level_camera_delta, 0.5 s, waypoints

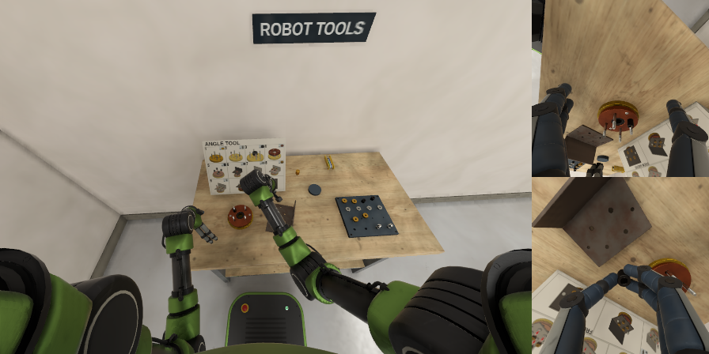R 7 729 426, 0 100 0, -70 0 -72, 6, tips 0 -10 145, 12 13 147, -12 13 146. L -261 749 319, 22 97 13, -50 0 86, 126, tips 0 75 145, 12 -74 147, -12 -74 147. Base. Head 0 52. Camera 846, 0 79 62, 100 0 0

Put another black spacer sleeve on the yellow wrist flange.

R395519507500500501494t500513494i500487495m500489496 L500500500500500500500 B500500500 E500500
